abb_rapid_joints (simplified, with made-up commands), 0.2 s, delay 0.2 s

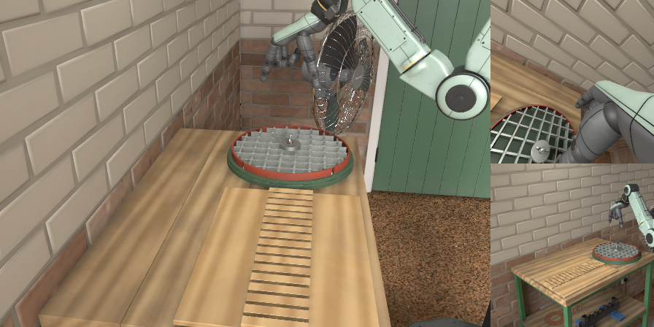R joints 41 13 122 4 -98 -5, 495 -312 213, 0 0 -100, 83 -56 0, 82, tips 19 -13 148, 19 125 148, 8 53 90, -13 48 80. Torso joints 763. Base. Camera 776 733 514, -14 -88 -44, -99 16 -1
MoveAbsJ [40.8,12.9,121.7,4.3,-97.7,-5.1], v10, fine, tool0;
g_MoveTo 82.0;
Set_thumb [19.1,-12.6,147.6];
Set_index [19.2,124.7,148.4];
Set_middle [7.9,52.5,89.7];
Set_ring [-13.3,48.2,79.5];
Set_torso [763.3];
Set_base [0.0,0.0,0.0];

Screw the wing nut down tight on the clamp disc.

Stop;
